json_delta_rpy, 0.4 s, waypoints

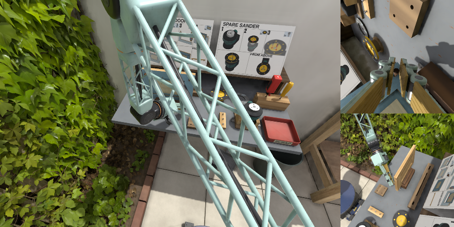R 730 278 882, 71 -49 -50, -1 71 -71, 11. Camera 56 226 1582, 64 14 -75, 21 -98 0

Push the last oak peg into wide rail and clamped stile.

{"arm": {"position": {"x": 6.6, "y": -2.2, "z": 0.6}, "grip": 0.00}}
